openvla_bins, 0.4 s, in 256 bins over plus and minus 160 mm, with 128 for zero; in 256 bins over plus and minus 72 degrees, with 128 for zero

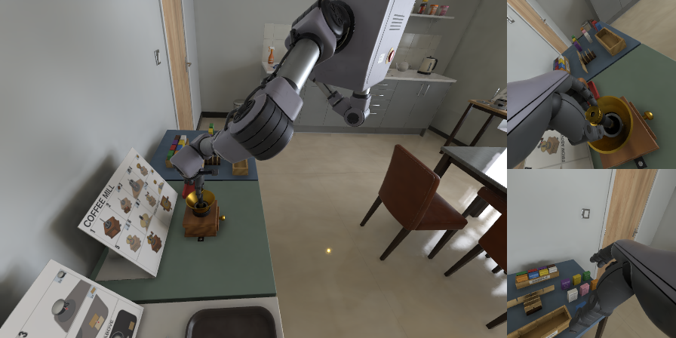R 109 -427 1227, -59 75 30, -63 -66 41, 96, tips 15 -12 123, 26 105 124, 5 106 125, -16 106 122, -40 102 103. L -204 81 851, -6 83 56, 13 56 -82, 36, tips 15 -22 125, 23 -72 125, 5 -72 125, -11 -40 66, -27 -37 59. Base. Camera 759, 6 -82 -57

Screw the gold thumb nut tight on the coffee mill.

128 128 128 128 128 128 255 128 128 128 128 128 128 128 128 128 128 128 128 128 128 128 128 127 129 132 86 98 95 128 128 128 128 128 128 128 128 128 128 128 128 128 128 128 128 128 128
